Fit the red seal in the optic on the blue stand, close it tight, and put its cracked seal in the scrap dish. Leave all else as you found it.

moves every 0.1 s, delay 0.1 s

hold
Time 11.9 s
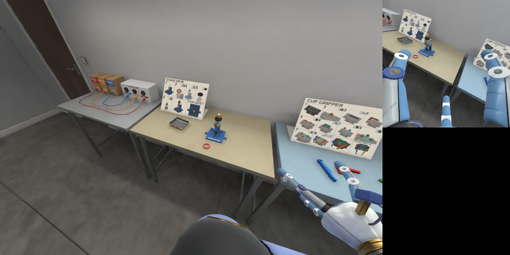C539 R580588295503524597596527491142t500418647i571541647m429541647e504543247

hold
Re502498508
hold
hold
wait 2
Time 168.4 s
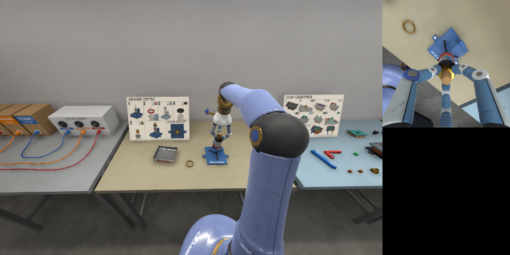C539 R534618375500600500598500518025t500481646i518510646m481510646e538546294

R501500500500556500500
R501500500500557500500e498500500
R500500500500557499500
R500500500500557500500
R500500500500552500500
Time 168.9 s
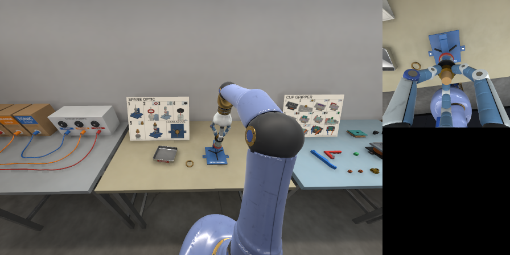C539 R534618375500600500565500424025t500481646i518510646m482511646e536546294

R500500500500543500500
R500500500500529500500
R499500500500513500500
Rt500517492i480489489m518488490
Rt500514494i483492492m514490493
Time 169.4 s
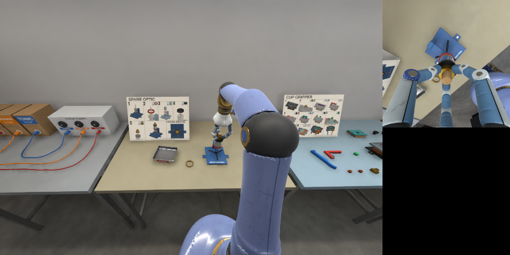C539 R534619375499600500515500401025t500481646i518511646m482511646e534545294

hold
Rt500507497i491495496m507495496
R499500499500499500500t500501500i499500500m501500500
R499500499500498500500t500499500i501500500m499500500
R500500499500497500500t500499500i501501500m499501500
R500500499500489500500t500498499i501501499m498501499
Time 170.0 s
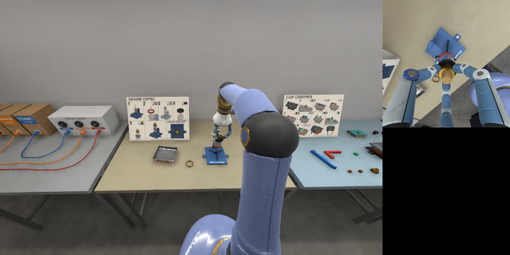C539 R534618375500600500518500402030t500478647i520512647m480511646e534545294

R500500500500475500500t500498499i501501499m498501499
R501499500500460500500t500493499i505503499m494503500
R501499500500449500500t500493500i506503500m496502501
R501499500500442500500t500495500i504502500m497502501
R500500500500439500500i501500501
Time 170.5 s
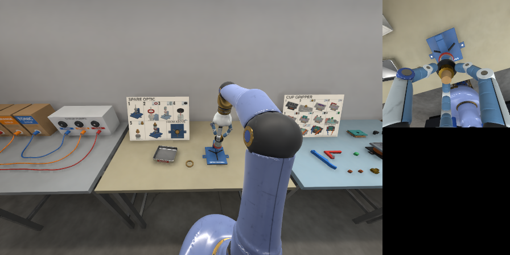C539 R534618375500600500581500441042t500471646i526515646m476514646e536545294

R500500500500439500500
R500500500500439500500
R500500500500439500500e510501501
R500500500500439500500
R500500500500440500500
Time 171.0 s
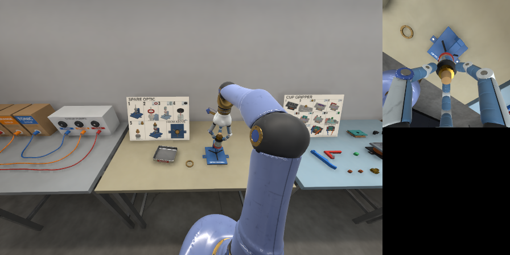C539 R534618375500600500588500548042t500471646i525514647m476514646e540546294

R500500500500440500500
R500500500500439500500
R501500500499439500500
R500500500499439500500
R500500500500439500500
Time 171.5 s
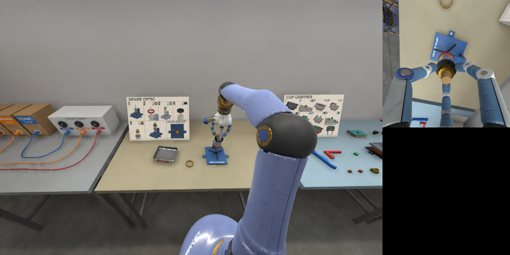C539 R534618375500600500496500600042t500471646i525514647m475514646e544546294

R500499500500439500500
R500499500500439500500e512503502
R500500501500439500500
R500500500500439500500
R500500500500439500500
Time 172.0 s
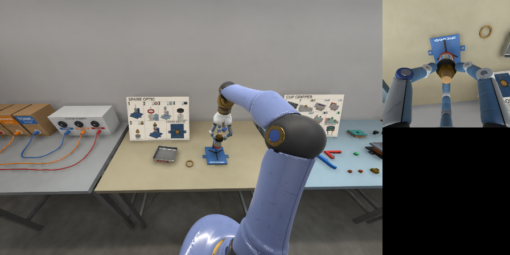C539 R534618375500600500408500540042t500471646i525514647m475514646e549547295

R500500500500439500500
R500501500500440500500
R499501500500440500500
R500500500500439500500e515506504
R500499500500439500500
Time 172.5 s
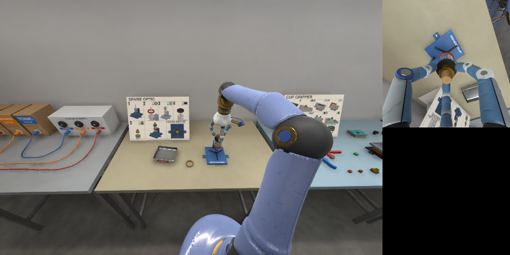C539 R534618375500600500424500435042t500471646i525514647m475514646e555550297

R500499500500439500500
R500500500500439500500
R500500500500446500500
R500500500500456500500
R500500499500471500500
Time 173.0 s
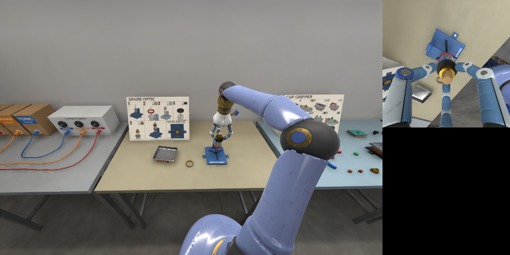C539 R534618375500600500516500401042t500471646i525514647m475514646e562553299

R500500500500487500500
R500500500
R500500500500500500500
hold
Rt500504501i495497500m503498501
hold
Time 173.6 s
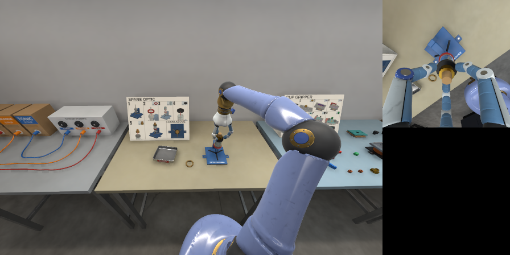C539 R534618375500600500527500404041t500471646i524514647m476514646e563554299

Rt500505500i495497500m504497500
Rt500506500i495497500m505497500
Rt500506500i495497500m505497500
Rt500505500i499500500m505497500
Rt500502499i497498499m503499499
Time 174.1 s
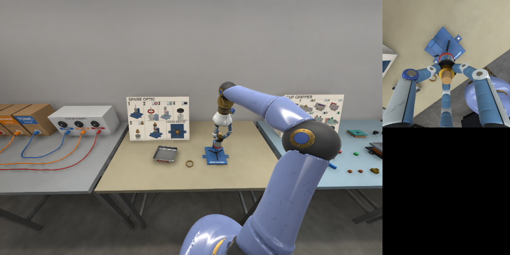C539 R534618375500600500527500404029t500479647i520511648m481511648e563554299

R500500500t500508496i487493494m511494494
Rt500514493i480489489m518490489
Ri480489489m518489490
R500499500500508500500
R500499500500523500500m518491491
R499499500500538500500m518490491e493495497
R499499500500549500500t500514494i480489489m518489490
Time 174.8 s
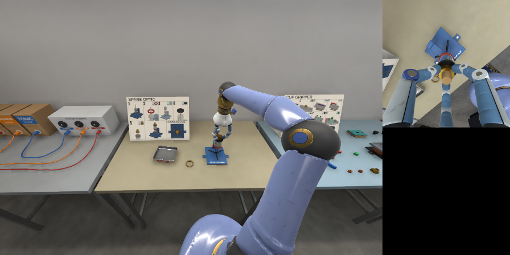C539 R534619375500600500505500400026t500480646i519510647m482511646e561552298

R500499500500555500500t500516492i477489487m520487488
R500499500500557500500t500518491i475488485m522486486
R500499500500557500500t500519491i473488485m522485486
R500499500500557500500i473488484
R500499500500557499500
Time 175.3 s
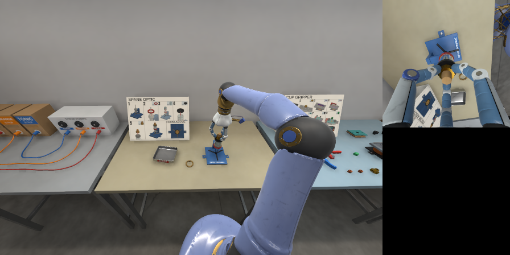C539 R534619375500600500418500443025t500480646i519509647m483511646e553549296

R500499500500556499500
R500499500500557500500
R500498500500557500500
R500498500500556500500e493498499
R499499501501557500500
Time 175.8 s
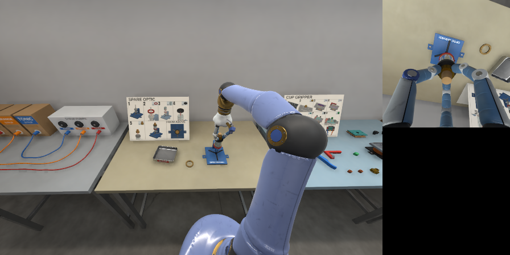C539 R534619374500600500409500542025t500480646i519510647m483511646e548547295

R499499501501557500500
R499498501500557500500
R500499501500557500500
R500499501500557500500
R500499500500557500500i474489485
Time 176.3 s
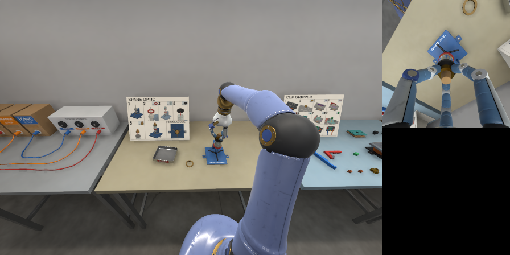C539 R534619375500600500492500600025t500480646i519509646m482510646e543546295

R500499500500557500500
R500499500500557500500
R500499501500557500500
R500499501501557499500e497500499
R500499501501557499500
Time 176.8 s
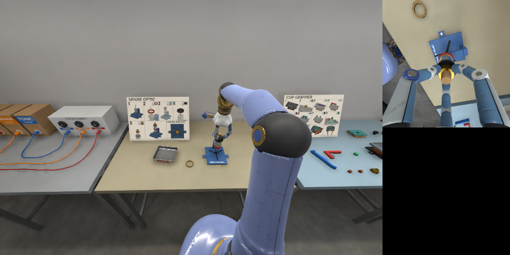C539 R534619375500600499582501557025t500480646i518510646m482510646e540546294

R500499500500557500500
R500499500500557500500
R500499500500557500500
R500499500500557500500
R500499500500557500500
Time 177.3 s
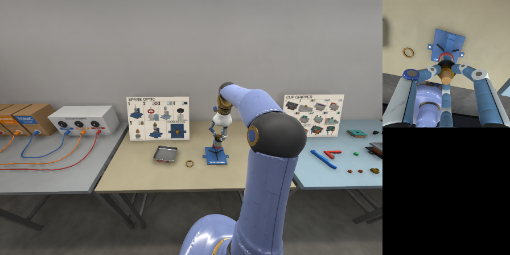C539 R534619375499600499590500457025t500480646i518510646m482510646e537546294

R500499500500557499500
R500499500500552499500
R501499499500543500500
R501499499500528500500
R500499499500513500500
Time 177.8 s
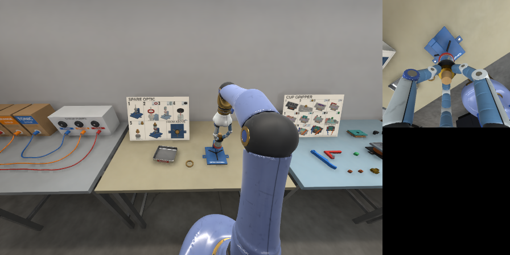C539 R534619375499600500522500402025t500480646i518510646m482510646e534545294

Rt500516492i477490488m520487489
Rt500513494i481493491m516490492
Rt500514493i480492490m517489490
Rt500508497i489496496m509494496
R500500499500499500500t500501500i500499500m501500500
R500500500500498500500t500499500i501500500m500501500
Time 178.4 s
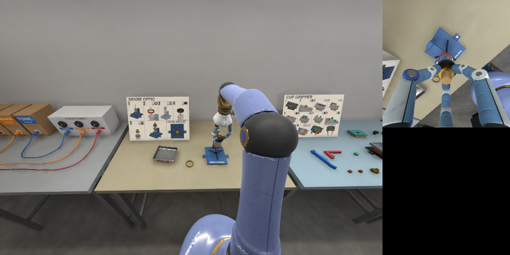C539 R534619375499600500516500401026t500479647i519510647m481510647e534545294

R500500500500497500500t500499500i501501500m499501500
R500500500500489500500t500499499i501501499m499501499
R500499500500475500500t500498499i502501499m498501499
R499499500500460500500t500493499i506504499m494504499
R500500500500449500500t500493500i505503500
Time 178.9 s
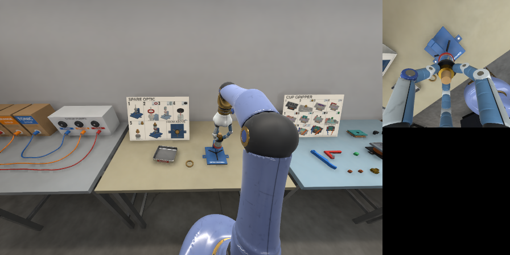C539 R534618375500600500541500409032t500476646i521512646m479512646e535545294

R501500500500442500500t500496500m496502500
R501500500500440500500e509500500
R500499500500439500500
R500499500500439500500
R500500500500440500500
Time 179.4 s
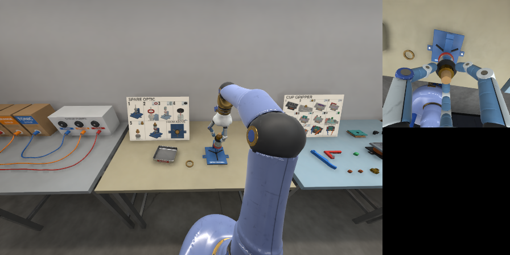C539 R534619375500600500600500493043t500471646i525514647m474514646e538546294

R500500500500440500500
R500500500500439500500
R500500500500439500500
R500500500499440500500
R500500500499440500500e511502502
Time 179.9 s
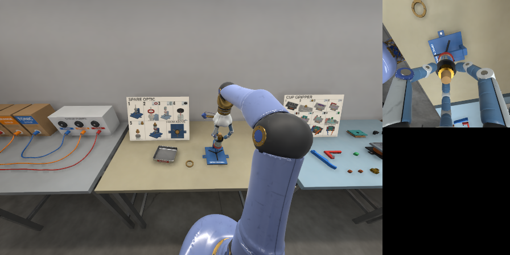C539 R533619375501600500550500586043t500471646i525514647m474514646e542546294

R500499500500439500500
R501499500500439500500
R500500500499440500500
R500500501499440500500
R500500500500439500500
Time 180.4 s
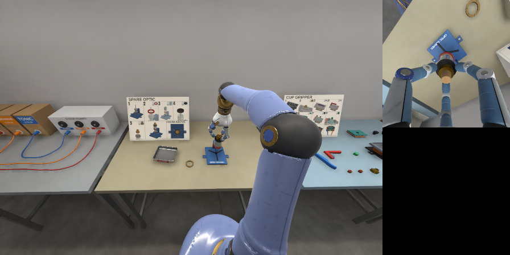C539 R534619375501600500444500583043t500471646i525514647m474514646e547547295

R500500500500439500500
R499500500500439500500
R500500500500440500500e513504503
R500500500500440500500
R501500500500439500500
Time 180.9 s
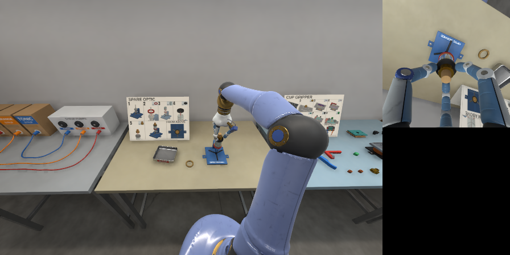C539 R534619375500600500401500486043t500471646i525514647m474514646e552549296

R500500500500439500500
R500500499500439500500
R500500499500439500500
R500500500500440500500e517509505
R500500500500446500500
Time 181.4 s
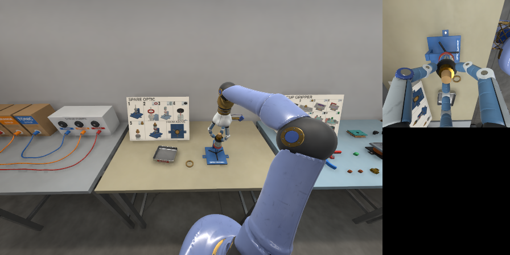C539 R534619375500600500469500405043t500471646i525514647m474514646e559552298

R501500500500456500500
R500500500500471500500
R500500500500487500500
hold
R500499500500500500500
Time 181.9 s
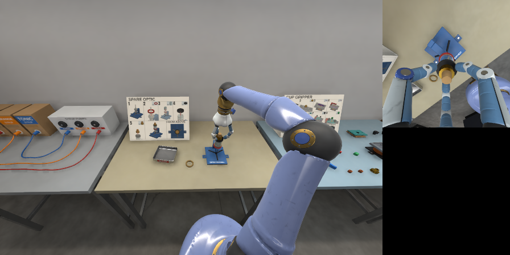C539 R534619375500600500525500403043t500471646i525514647m474514646e563554299

hold
R500500500t500504500i496498500m504499500
hold
Rt500504500i496498500m504498500
Rt500504500i496498500m503498500
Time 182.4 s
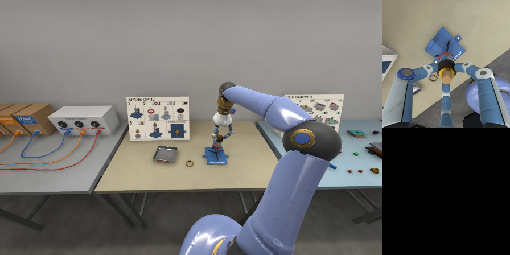C539 R534619375500600500525500403036t500474646i523513647m477514646e563554299

Rt500504500i496498500m503498500
Rt500504500i496498500m503498500
Rt500504501i499500500m503498501
Rt500501500i498499499m501500500
Rt500507497i489494495m509495496
Rt500513493i480488489m518490490
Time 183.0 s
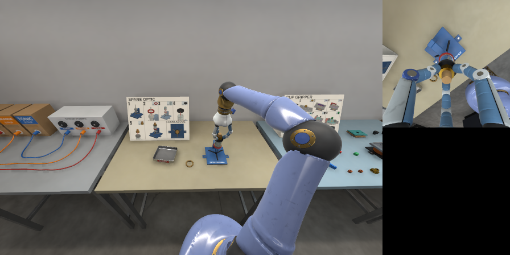C539 R534618375500600500525500403029t500479647i520511647m480511647e563554299

Ri482489491m516490491
Ri483490491m516491492
R500499500500508500500m516492492
R500499500500523500500
R500499500500538500500
R500499500500550500500i481491490m516490491
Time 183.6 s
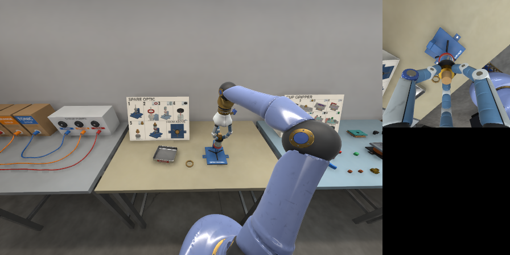C539 R534619375500600500503500400026t500480646i519510646m482512646e561552298

R500499500500557500500t500514493i479490488m518488489
R500499500500558500500t500516493i477488487m520487488
R500499500500558500500t500517492i476488486m521486487
R500499500500559500500
R500500500500559500500
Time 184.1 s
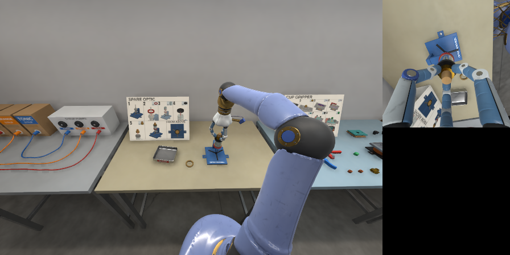C539 R534619375500600500416500446026t500480646i519510646m482511645e553549296

R500500500500558500500
R500499500500558500500e492497499
R500499501500559500500
R500500501500558500500
R500500500500558500500
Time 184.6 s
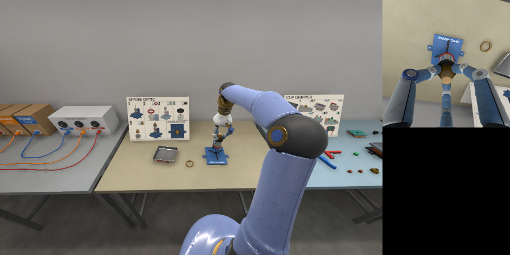C539 R534619375500600500413500549025t500480646i519509646m483511645e548547295

R500499500500559500500i475490486m519486488
R500500500500559500500
R500500501500559499500
R500499501500558500500
R500499501500558500500
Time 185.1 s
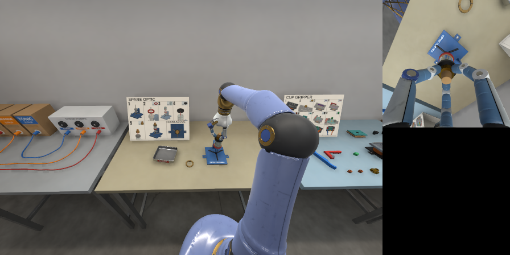C539 R534619375501600499502501600025t500480646i518510646m482510645e543546295

R500499501500559500500
R500499500500559499500e496499499
R500499500501558499500
R500499500501558500500
R500500500500559500500
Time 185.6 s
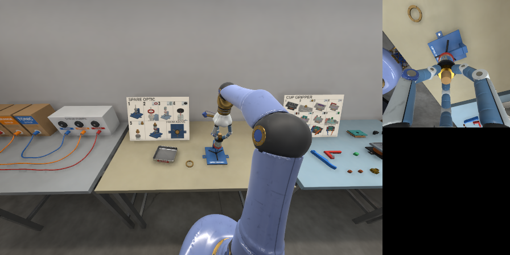C539 R534619375500600500589500546025t500480646i518510646m481510646e540546294

R500500501500559500500
R500499501500558500500
R500499500500558500500t500517491i477488487m522488487
R500500500500559500500
R499500500500555499500
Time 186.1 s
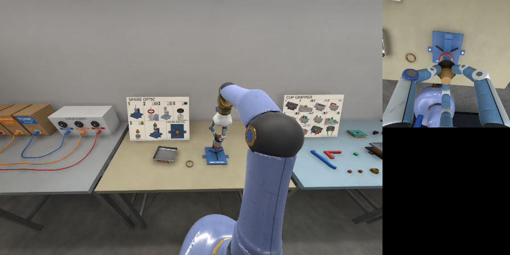C539 R534619375499600499582500443025t500480646i518510646m482511646e536546294

R499499500500547499500
R500499500500539500500
R500499500500533500500
R500499500500523500500
Rt500514493i479490488m518487489
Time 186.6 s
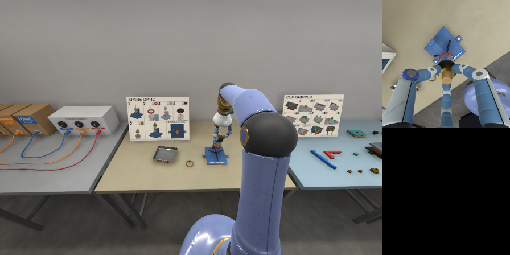C539 R534619375500600500520500402025t500480645i518510646m482511646e534546294

Rt500511495i483492491m514490492
hold
Rm514490492
Rt500506498i491496497m507495497
Rt500501500i499500500m501500500
R499500501500499500500t500499500i501500500m499500500
R500501501500497500500t500499500i501501500m499500500
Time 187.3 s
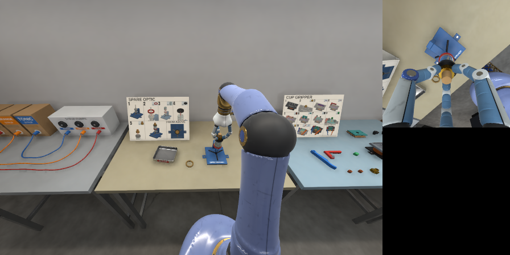C539 R534619375500600500516500401028t500479646i520511647m481512646e534546294

R500501500500488500500t500498499i501501499m498500499
R500500500500475500500t500497499i501501499m498501499
R500499500500462500500t500494500i505502499m495503500
R500499500500453500500i505502500e509500499
R500499499500448500500t500496501i503502500
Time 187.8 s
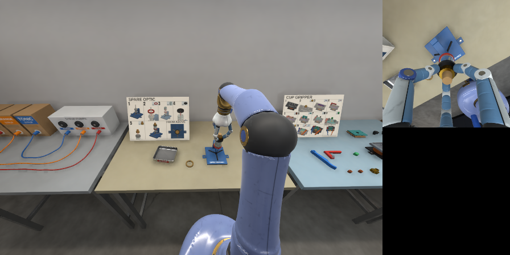C539 R534619375500600500556500417037t500474646i523513646m477514646e536546294

R501500499500446500500
R500500500500445500500
R501500500500446501500
R501500500500446500500t500499500
R500500500500446500500
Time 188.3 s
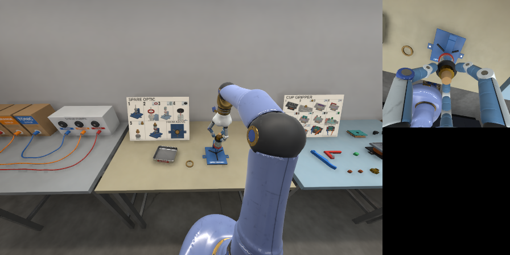C539 R534619375500600500600500502042t500472646i525515646m475515646e539546294

R499500500500450500500
R499499500500458500500
R500499500500471500500
R500500500499487500500
hold
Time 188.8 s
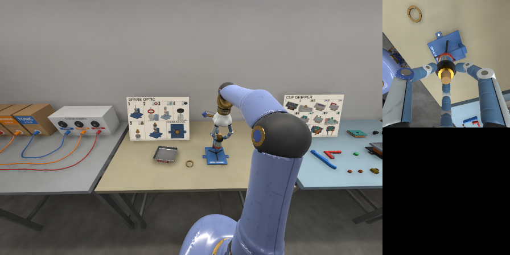C539 R534619375500600500573500569042t500471646i525515646m475515646e541546294

R500500500500500500500
hold
hold
Rt500504500i497498500m503498500
hold
Rt500504500
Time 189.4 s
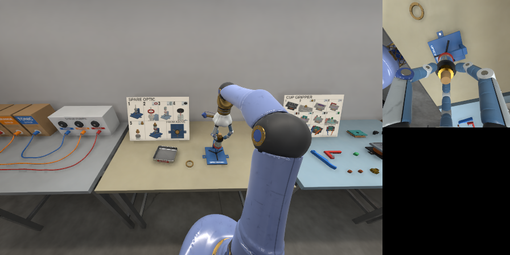C539 R533619375500600500572500569039t500473646i524514646m476514646e540546294

Rt500504500i497498500m503498500
Rt500504500i497498500m503498500
Rt500504500i497498500
Rt500499500i497498500m503498500
Rt500499500i497498500m499500500
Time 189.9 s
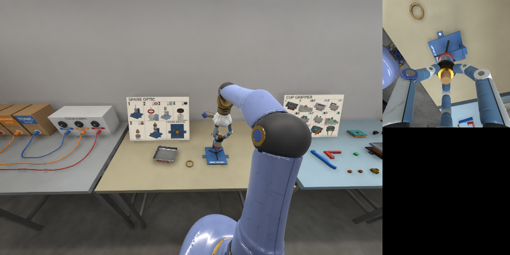C539 R533619375500600500572500569030t500477647i520511646m479512646e540546294

R500500500500503500500i496498500
R500500500500509500500t500506498i494497497m507496497
R500499500500513500500t500516493i483490490m519489490
R500499499500514500500t500517493i481489489m521488489
R500499499500514500500t500517492i479489488m522487488
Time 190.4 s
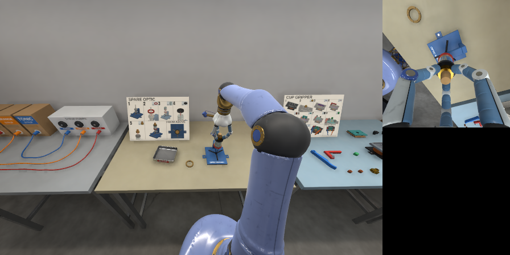C539 R533619375500600500581500558026t500479646i518509646m481512646e540546294

R500499500500515500500t500518491i477489486m522486487
R500499500500514500500m521485487
R500500500500514500500
R500500499500513500500
R500499500500513500500
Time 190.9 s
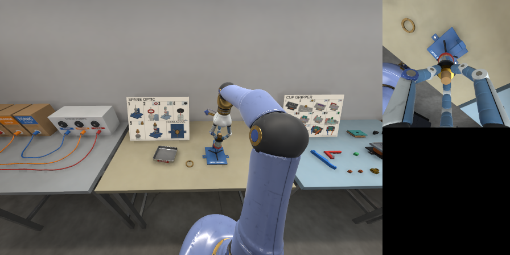C539 R534619375500600499594500535025t500480645i518509645m482512645e539546294

R500499500500513500500
R501500499500513500500t500517492i477490487
R501500499500513500500
R500500500500513500500m520485487
R500500500500512500500t500520490i473489484m523483485
